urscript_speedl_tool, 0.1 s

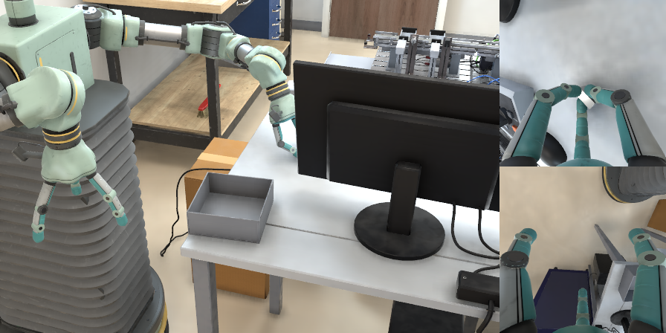R -314 634 865, 0 100 1, 68 -1 74, 142, tips 0 -82 147, 71 41 147, -71 41 147. L 126 774 1314, 38 84 -39, -92 28 -29, 10, tips 0 12 146, 9 -6 144, -14 -10 146. Camera 1622, -1 53 85, 100 1 0

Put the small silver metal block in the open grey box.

speedl(in_tool([0.000, 0.000, 0.000, 0.00, 0.00, 0.00]), a=5) # right
rq_move(0) # right
set_thumb([0.000, 0.000, 0.000]) # right
set_index([0.000, 0.000, 0.000]) # right
set_middle([0.000, 0.000, 0.000]) # right
speedl(in_tool([0.012, 0.004, -0.018, 0.00, 0.00, 0.00]), a=5) # left
rq_move(254) # left
set_thumb([0.000, 0.000, 0.000]) # left
set_index([0.000, 0.000, 0.000]) # left
set_middle([0.000, 0.000, 0.000]) # left
